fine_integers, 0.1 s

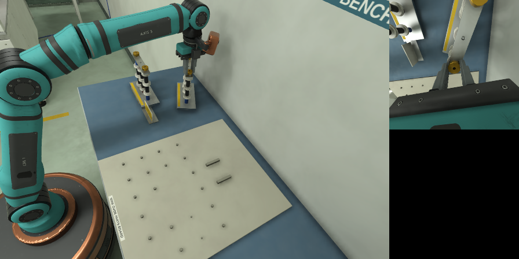R 819 -89 199, 0 0 -100, 99 -13 0, 25. Base. Camera 304 -654 701, 48 45 -75, 76 -64 10
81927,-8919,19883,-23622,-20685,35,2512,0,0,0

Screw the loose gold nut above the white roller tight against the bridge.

82027,-9102,19940,-29060,-11864,41,0,-10,0,1
